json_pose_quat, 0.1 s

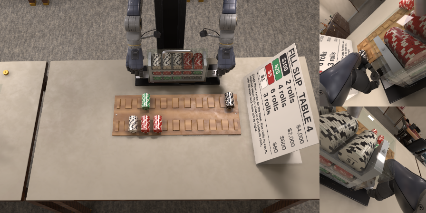R 276 -143 39, 0 0 -100, 100 1 0, 20, tips 10 22 125, 21 69 126, 7 45 69, -10 42 62, -22 41 56. L 290 225 60, 0 0 -100, -100 0 0, 13, tips 15 -27 124, 15 -66 125, 6 -45 63, -11 -43 56, -22 -41 51. Base. Camera 1061 -5 1303, -43 -3 -90, -1 100 -3
{"right": {"position": [0.276, -0.143, 0.039], "rotation": [0.001, 0.705, 0.709, 0.001], "gripper": 0.020, "thumb": [0.010, 0.022, 0.125], "index": [0.021, 0.069, 0.126], "middle": [0.007, 0.045, 0.069], "ring": [-0.010, 0.042, 0.062], "little": [-0.022, 0.041, 0.056]}, "left": {"position": [0.290, 0.225, 0.060], "rotation": [0.001, -0.707, 0.707, 0.000], "gripper": 0.013, "thumb": [0.015, -0.027, 0.124], "index": [0.015, -0.066, 0.125], "middle": [0.006, -0.045, 0.063], "ring": [-0.011, -0.043, 0.056], "little": [-0.022, -0.041, 0.051]}, "base": [0.000, 0.000, 0.000]}

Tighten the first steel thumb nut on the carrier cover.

{"right": {"position": [0.276, -0.144, 0.039], "rotation": [0.000, 0.705, 0.709, 0.001], "gripper": 0.008, "thumb": [-0.004, 0.031, 0.125], "index": [0.032, 0.061, 0.126], "little": [-0.022, 0.041, 0.055]}, "left": {"gripper": 0.000, "thumb": [0.016, -0.041, 0.121], "index": [0.017, -0.053, 0.122], "little": [-0.021, -0.041, 0.051]}}
